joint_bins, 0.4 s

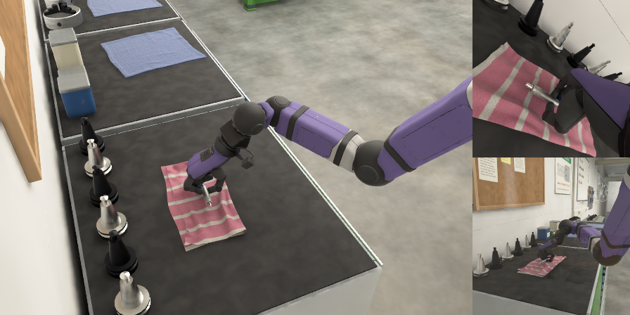R joints 39 27 79 -67 -62 25, 532 -221 970, 0 0 -100, 99 11 0, 0, tips 18 36 104, 19 59 105, 7 32 70, -8 28 64, -17 31 56. Torso joints 402. Base. Camera 478 558 1738, -3 -77 -64, -100 4 -1

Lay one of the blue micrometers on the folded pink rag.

127 126 126 137 130 119 0 128 128 128 128 128 128 128 128 128 128 128 128 128 128 128 128 128 128 128
